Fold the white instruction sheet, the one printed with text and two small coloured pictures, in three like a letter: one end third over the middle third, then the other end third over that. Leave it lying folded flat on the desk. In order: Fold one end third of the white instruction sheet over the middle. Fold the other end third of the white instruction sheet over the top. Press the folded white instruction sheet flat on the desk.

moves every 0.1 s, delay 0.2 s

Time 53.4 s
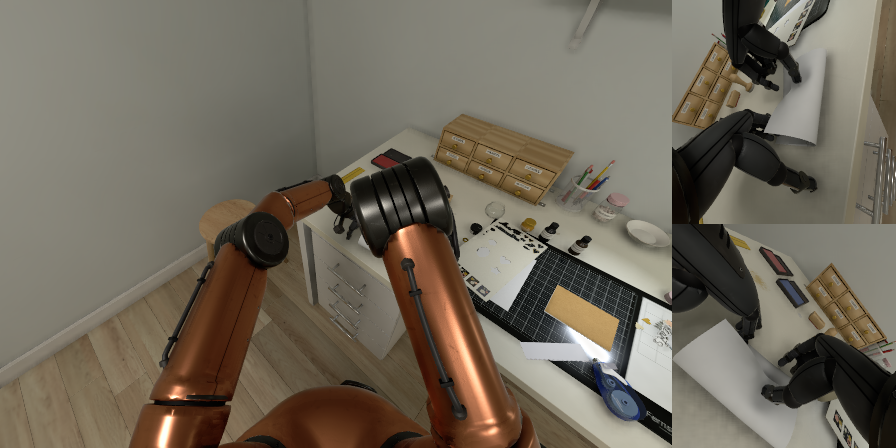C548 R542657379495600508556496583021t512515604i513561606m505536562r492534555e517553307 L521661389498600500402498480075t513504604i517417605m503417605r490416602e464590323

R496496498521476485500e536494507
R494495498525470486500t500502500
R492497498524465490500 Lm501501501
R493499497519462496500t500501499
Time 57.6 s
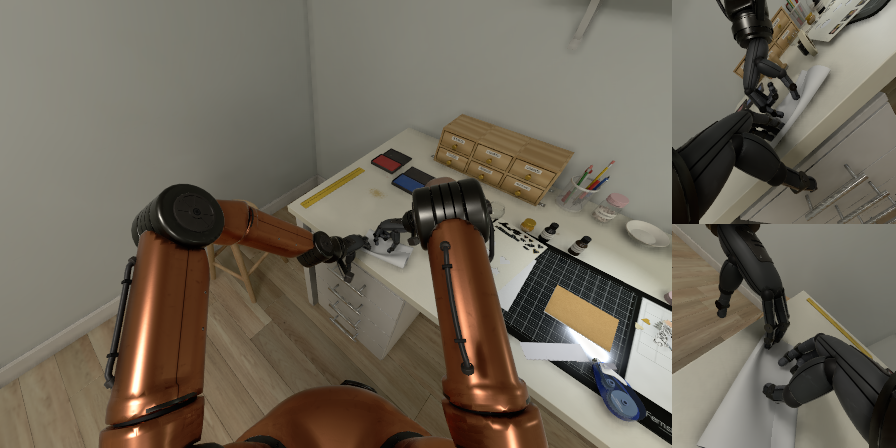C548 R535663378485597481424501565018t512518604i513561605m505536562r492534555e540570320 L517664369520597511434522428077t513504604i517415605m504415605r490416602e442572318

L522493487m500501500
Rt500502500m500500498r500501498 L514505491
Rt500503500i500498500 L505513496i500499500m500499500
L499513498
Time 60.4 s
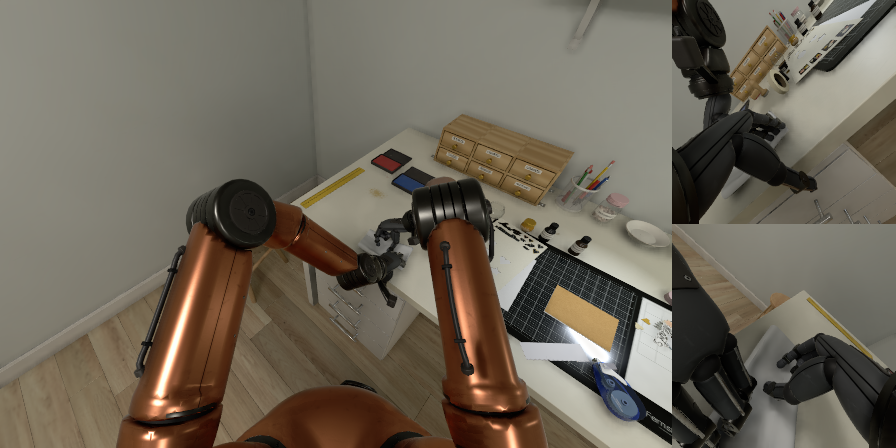C548 R535663378485597481424501565014t513520605i513556605m505536561r492534555e540570320 L540664353520597511434522428077t513504604i518415605m503415605r489416602e463569318

L499490499499499501500i500504501
L494483501m500504500
L488481503i500501500
R500499500499500502500 L479487507i500499500m501500500
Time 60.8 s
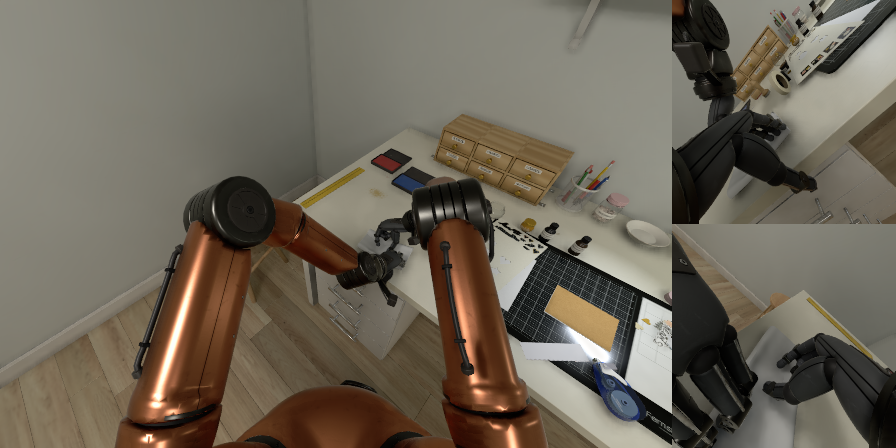C548 R535663378485597481424501565014t513520605i513556605m505536561r492534555e540570320 L539661353519598511434521428075t513504604i518418606m503417606r489416602e463567317

R500496500499500504500 L477494509m500499500
R500494500499500504500 L485499506
R501494500499500503500 Lm500499500
hold
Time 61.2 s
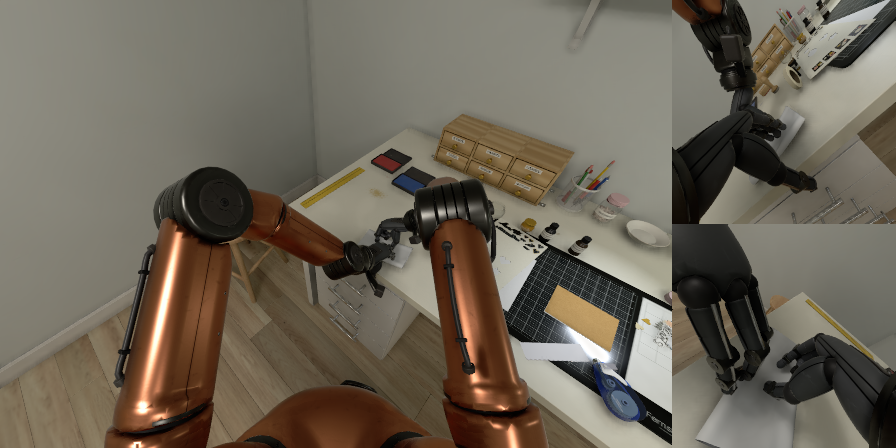C548 R535662378482596480424499565013t513521605i513556605m505536561r492534555e541570320 L531657356519598511434521427075t513504604i518417606m504418605r489416602e457561315

hold
hold
R499492500
R499484500
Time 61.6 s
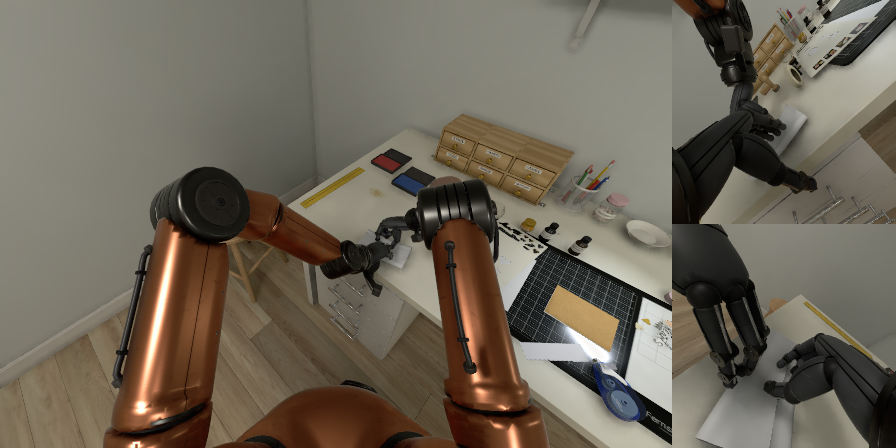C548 R536661378480596479424499565013t513521604i513556605m505536561r492534555e542570320 L531657356519598511434521427075t513504604i518417606m504417605r489416602e455562315

R500477499
R500475499
R500483499t500497500i499504500m500500501r500499501
R500494500
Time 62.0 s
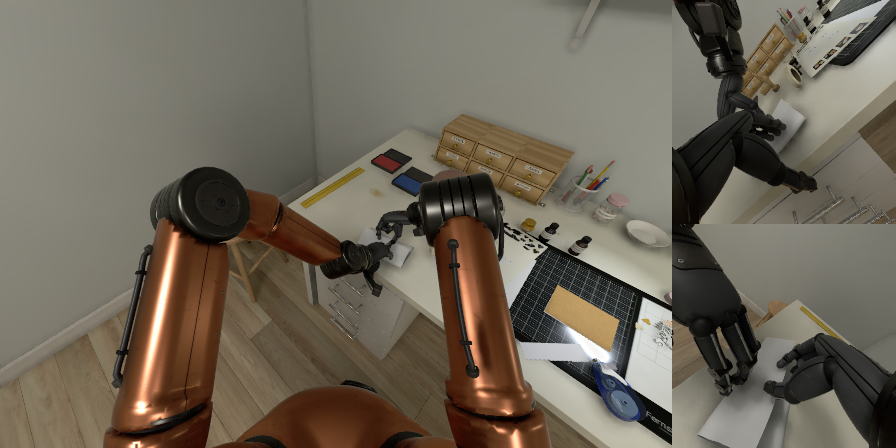C548 R535655378480596479424498565013t513521604i513556605m505536561r492534555e542566319 L531657356519598511434521427075t513504604i518417606m504417605r489416602e455562315

hold
Ri500502500
hold
R498503496
R495507492
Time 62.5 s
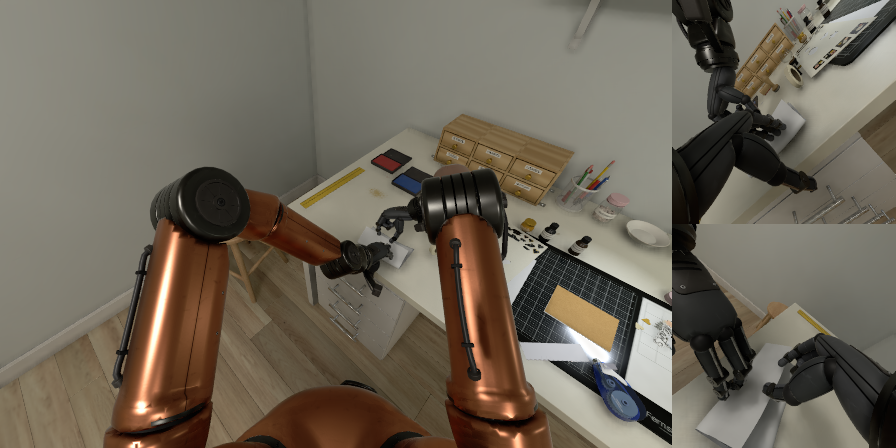C548 R535651378480596479424499565017t512518605i513560605m505536562r492533556e541563317 L531657356519598511434520427075t513504604i518417606m504417605r489416602e455562315

R496511495
R500514500
R503515504
R503513505
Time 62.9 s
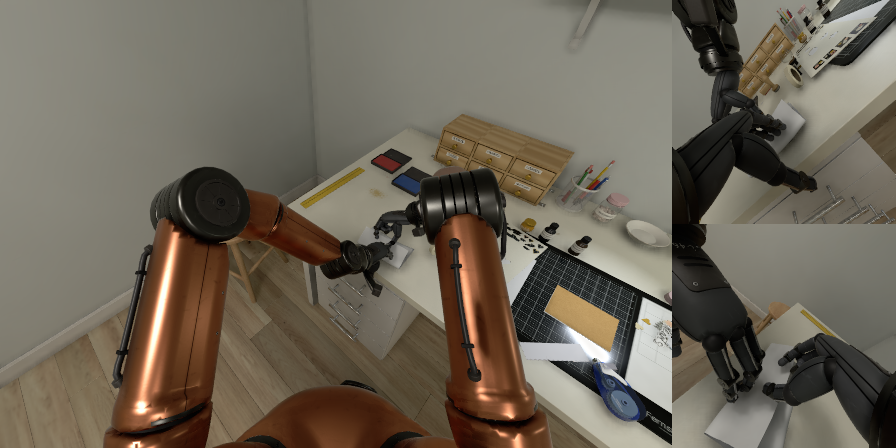C548 R534654376480596479424498565018t512518604i513561605m505536562r492533556e541564318 L531657356519598511434521427075t513504604i518417606m504417605r489416602e455562315

R503511504
R502509502
R501505501
hold
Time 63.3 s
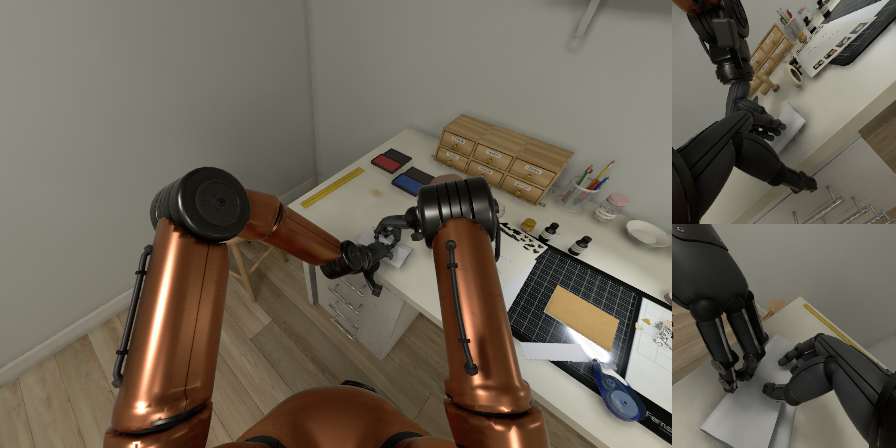C548 R535660378480596479424499565018t512518604i513561605m505536562r492533556e542569320 L531657356519598511434521427075t513504604i518417606m504417605r489416602e455562315

hold
hold
hold
L501505503500497500500
L502510506500495500500
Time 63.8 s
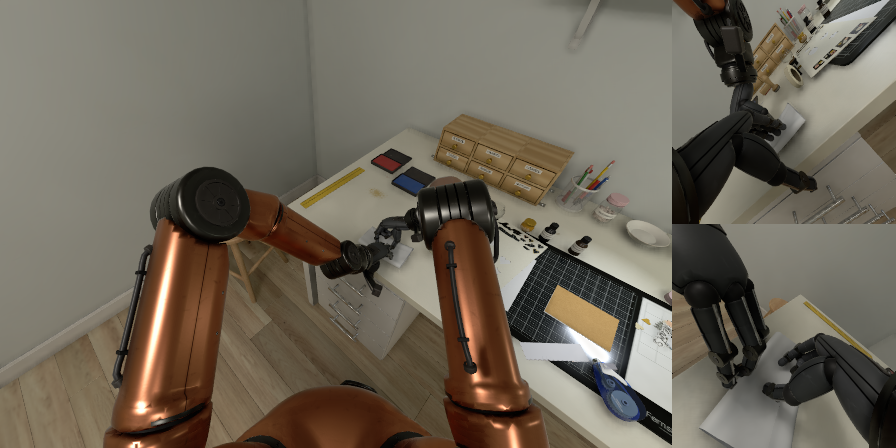C548 R535661378480596479424499565018t513518604i513561605m505536562r492533556e542570320 L531657356519598511434521427075t513504604i518417606m504417605r489416602e455562315

L502512505
L501512502e498514506
L500512501500499500500e497514506
L501512501e500512505
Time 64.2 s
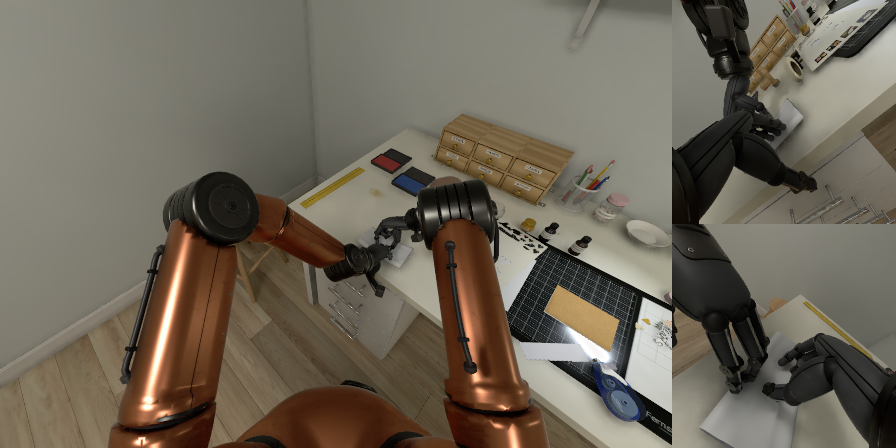C548 R535661378480596479424498565018t513518604i513561605m505536562r492533556e542570320 L532660357518598511437520425075t513504604i518417606m504417605r489416602e457564316

L501508501e501508503
Le500503501
L499504500
L499504500499500500500i500500499
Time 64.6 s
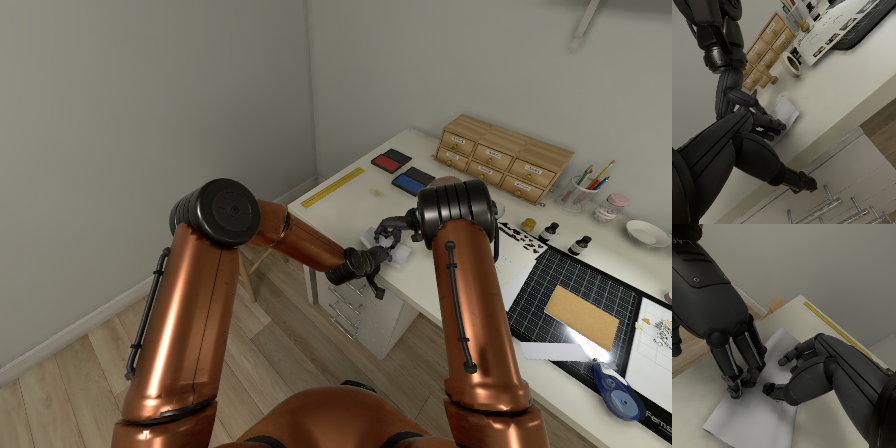C548 R535661378480596479424498565018t513518604i513561605m505536562r492533556e542570320 L532664359519597512438521424075t513504604i518417606m504416605r489416602e457569318

Lm499502500
Lm499502500
L500503499m499502501
L499498499
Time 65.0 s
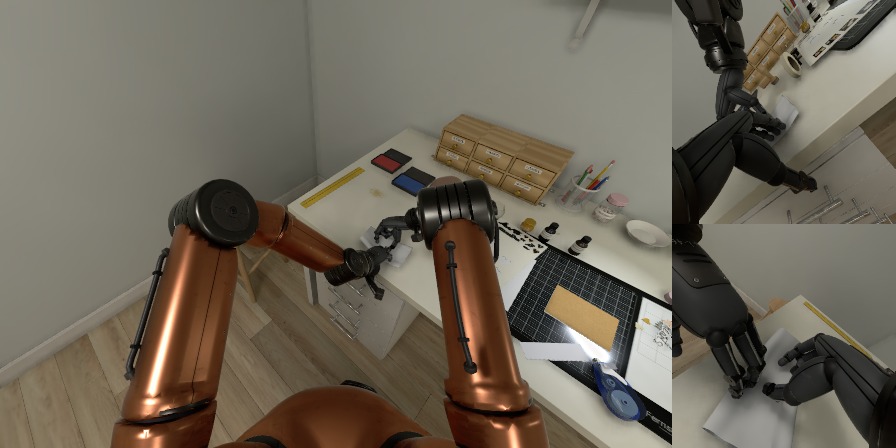C548 R535661378480596479424498565018t513518604i513561605m505536562r492533556e542570320 L532664359519597513438522425076t513504604i518416605m504416604r489416602e456570319

R500500500 L499491498i499501501
L506484492m499502501
L516480483
L518487483m500499500
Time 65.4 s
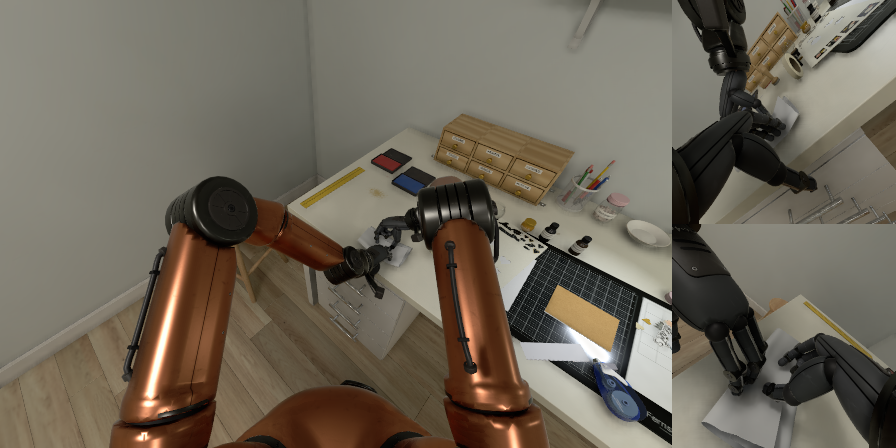C548 R535661378480596479424499565018t513518604i513561605m505536562r492533556e542570320 L532662358519597512438521424075t513504604i517417605m503417605r489416602e456568318

L513500489i501500500
L506509495
L502512499
L501514500
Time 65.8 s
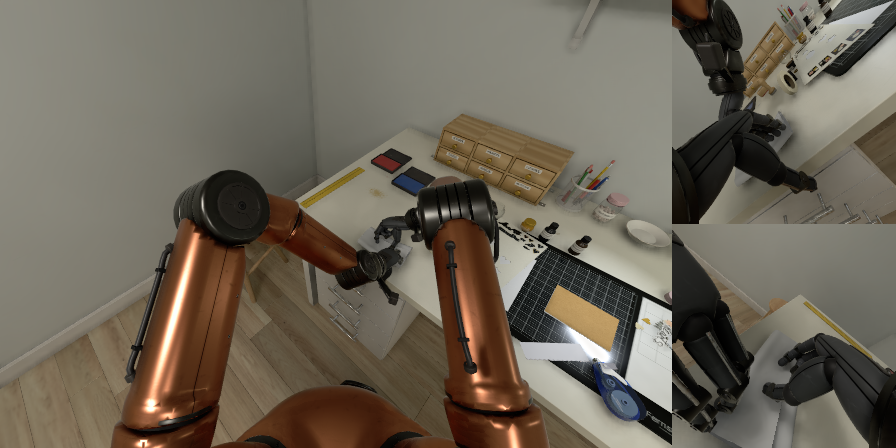C548 R535661378480596479424498565018t513518604i513561605m505536562r492533556e542570320 L538659352519598512438521424075t513504604i517417606m503417606r490416602e462563315

L501514501
L500510501
L500504500
L500499500m500501500
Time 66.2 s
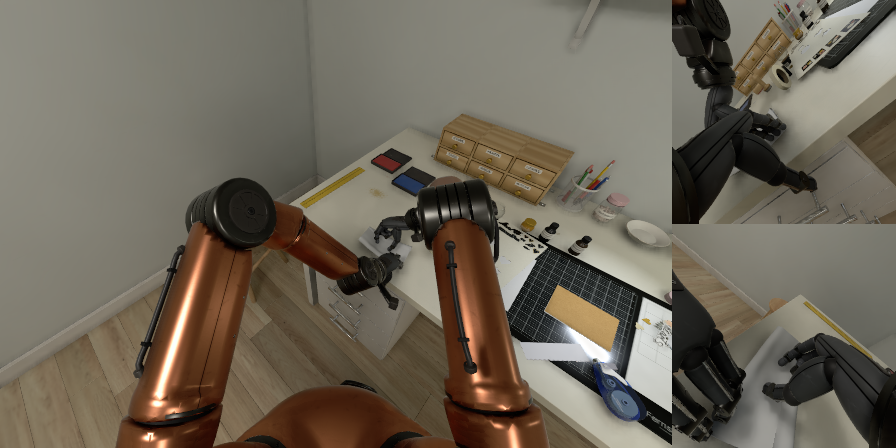C548 R535661378480596479424498565018t513518604i513561605m505536562r492533556e542570320 L539664352519597512438521424075t513504604i518417605m503416605r489417602e463568317

L500492500
L492485506
L482481513
L475486519
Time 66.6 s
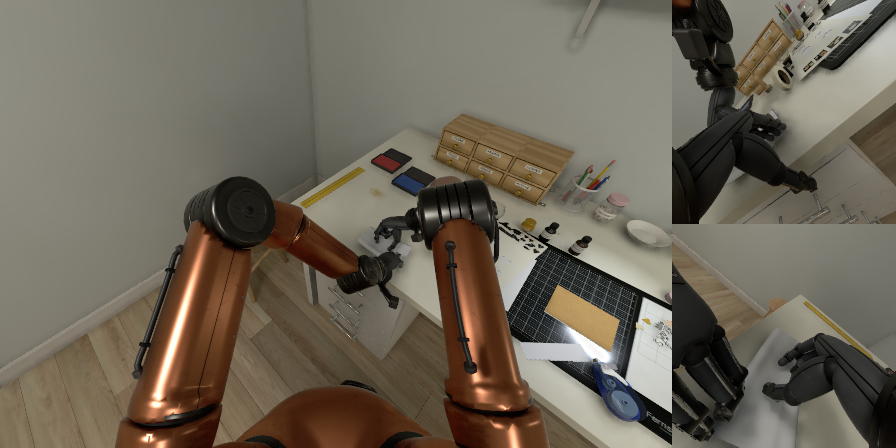C548 R535661378480596479424498565018t513518604i513561605m505536562r492533556e542570320 L538662352519598512438521424075t513504604i518417605m503417605r490417602e463567317

L475493520
L477500518
L480505514
L487509508
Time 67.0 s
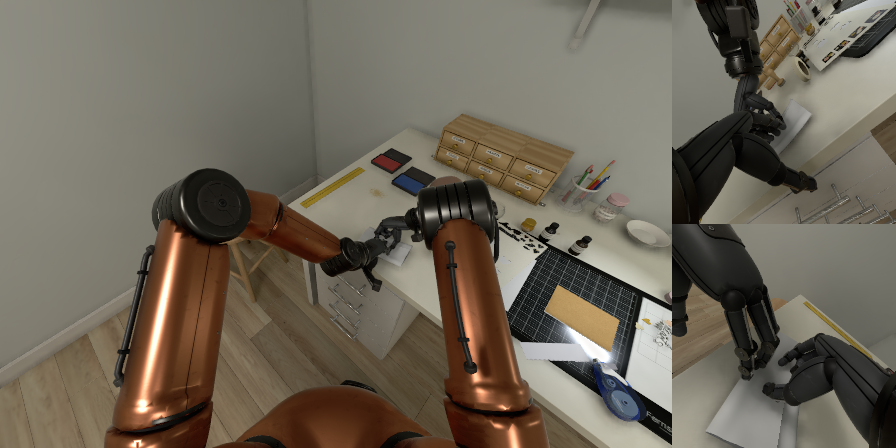C548 R535661378480596479424498565018t513518604i513561605m505536562r492533556e542570320 L528657360519598512438521424075t513504604i518417605m503417605r490417602e455563315

L495512503
L500514501
L501514501
L501510500
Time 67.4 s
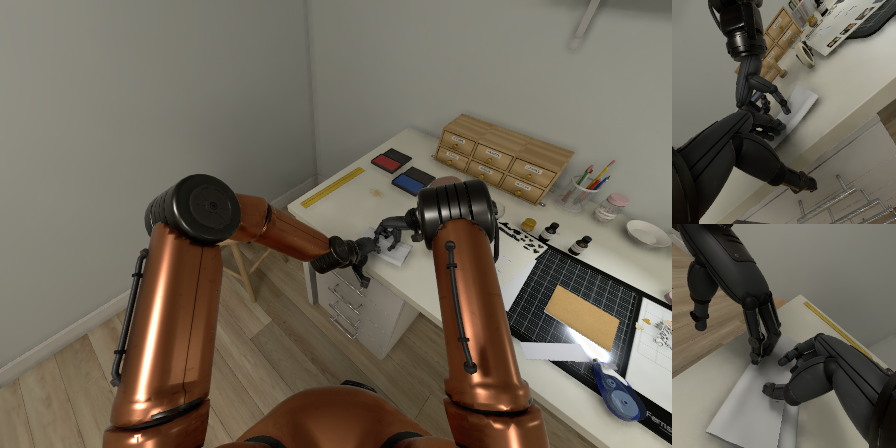C548 R535661378480596479424499565018t513518604i513561605m505536562r492533556e542570320 L524661363519598511438521424075t513504604i518417605m503417605r490417602e450566317

hold
L500499500
L500492500i499500500m500501501
L492484506
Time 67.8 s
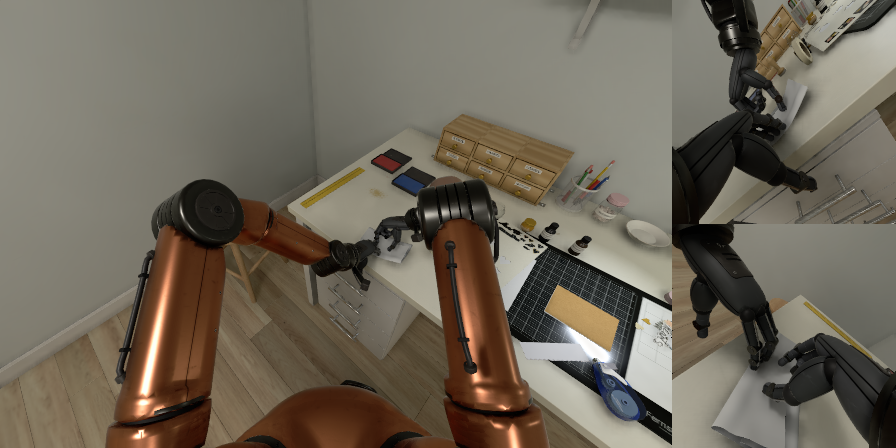C548 R535661378480596479424498565018t513518604i513561605m505536562r492533556e542570320 L524664364519597513438522424076t513504604i518417605m503416604r490416602e450570318

L482480513
L480488514
L486500509
L493508505
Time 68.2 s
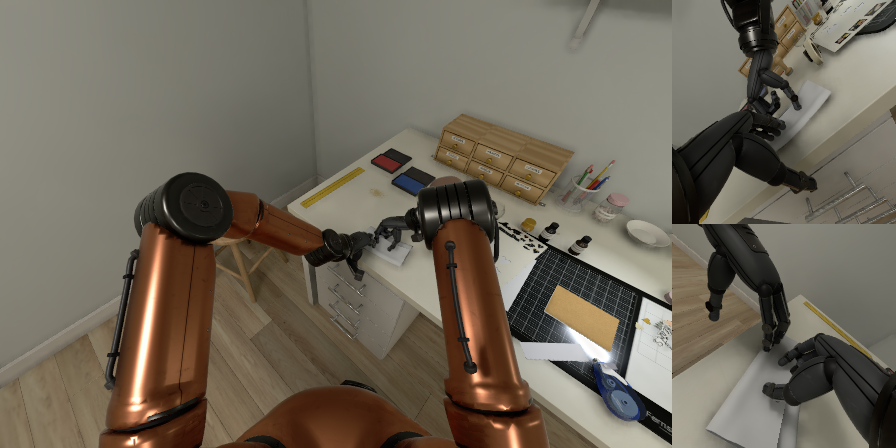C548 R535661378480596479424498565018t513518604i513561605m505536562r492533556e542570320 L519658368519598512438521424075t513504604i517417605m503417605r490416602e448565316

L498512501
L500513500
L501513501
L501510501
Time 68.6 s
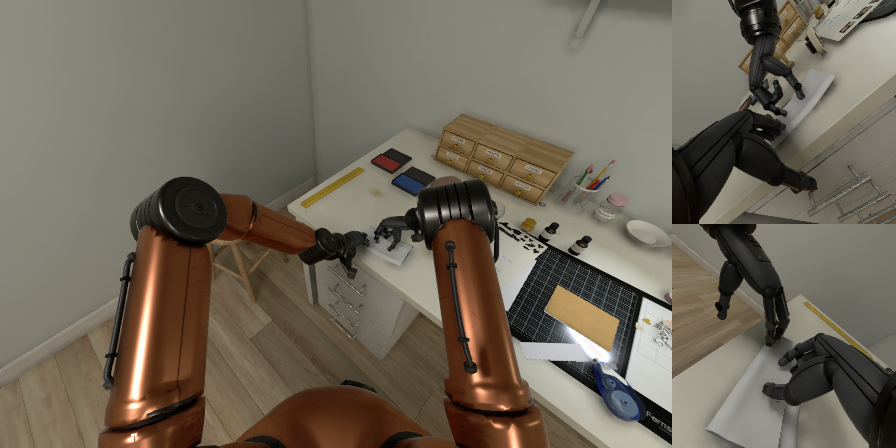C548 R535661378480596479424499565018t513518604i513561605m505536562r492533556e542570320 L517662369518598511438521424075t513504604i517417605m503417605r490416602e445568317

hold
Li501500500
hold
hold
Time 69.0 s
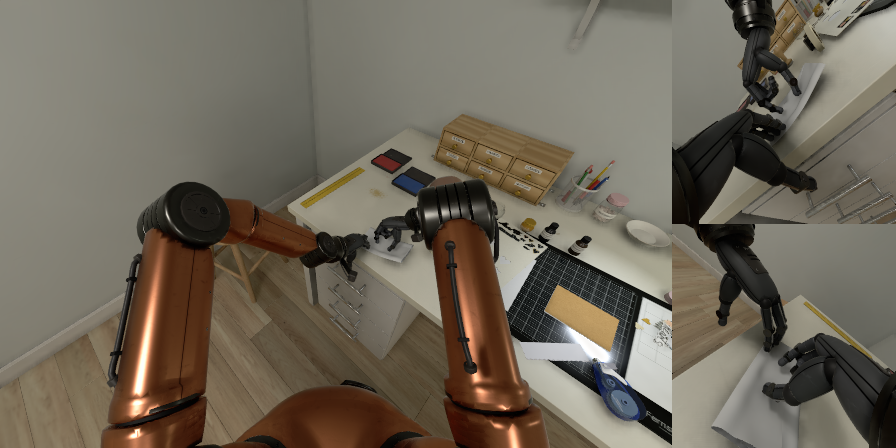C548 R535661378480596479424498565018t513518604i513561605m505536562r492533556e542570320 L517664370519597513438522424076t513504604i517417605m503416605r490416602e445571318

hold
L500497500
R500499500 L499489500
R500494500 L493477503499503500500m500501501
R500486499 L485470506500506500500m500501500
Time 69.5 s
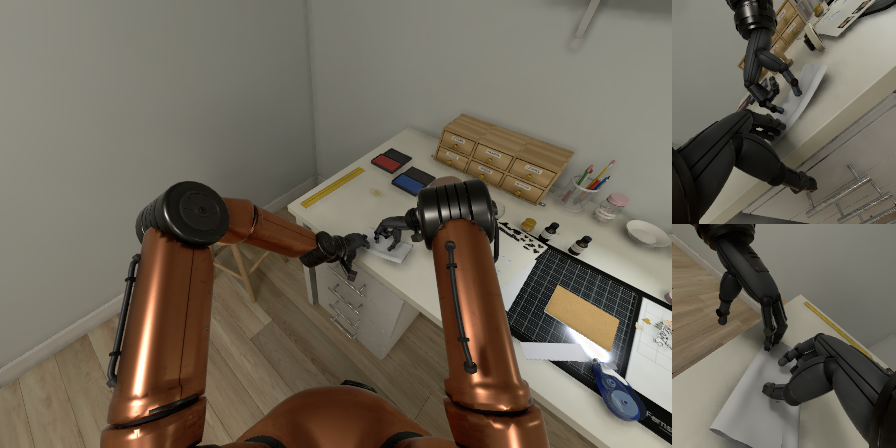C548 R535661378480596479424499565018t513518604i513561605m505536562r492533556e542570320 L517663370519597512438521424075t513504604i518417605m503417605r490416602e445571318

R500473499 L479472509500506500500
R500465500 L479480509499505500500m500500499
R500475500 L487489506m500499500
R500490500 L495496502500501500500
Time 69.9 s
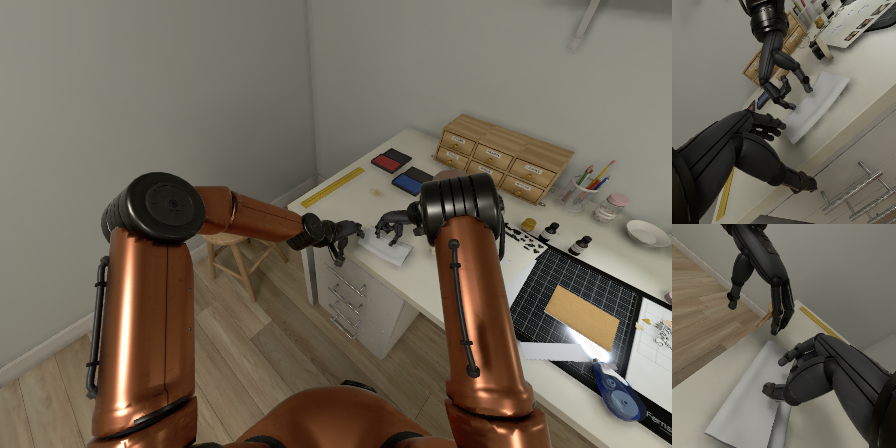C548 R536653378480596479424498565018t513518604i513561605m505536562r492533556e542566319 L510652373519598511433521429075t513504604i518417605m503418605r490416602e439564314

hold
hold
R506487488t500496500i500503500 L481485507
R512474476t500494500i500506500 L463471513
